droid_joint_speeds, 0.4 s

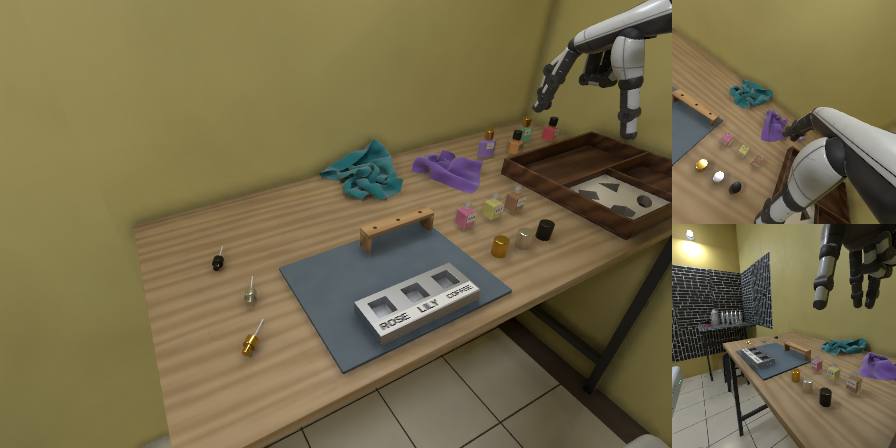R joints 45 9 88 12 70 -78, 551 -330 255, 0 0 -100, 100 5 0, 136, tips 21 -16 175, 33 145 178, 9 149 178, -14 57 94, -30 56 85. Torso joints 417. Camera 112 348 513, 75 -33 -58, -42 -91 -3

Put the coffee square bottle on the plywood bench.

done
